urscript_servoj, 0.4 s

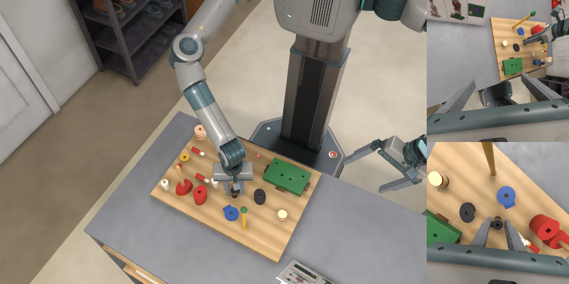R joints 82 6 -117 67 -86 61 -148, 664 -3 892, -1 0 -100, 50 -86 0, 38. L joints 79 76 -86 110 108 -67 28, 520 369 1099, 7 -47 -88, -1 -88 47, 128. Torso joints 867. Base. Camera 1194 330 2101, -46 -34 -82, -51 86 -7
servoj([1.4394, 0.1015, -2.0402, 1.1743, -1.5025, 1.0734, -2.5816]) # right
rq_move(179) # right
servoj([1.3857, 1.3320, -1.4970, 1.9198, 1.8888, -1.1659, 0.4927]) # left
rq_move(0) # left
set_torso([0.867])
set_base([0.000, 0.000, 0.0000])

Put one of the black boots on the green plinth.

servoj([1.4440, 0.1048, -2.0391, 1.1812, -1.5011, 1.0770, -2.5796]) # right
rq_move(255) # right
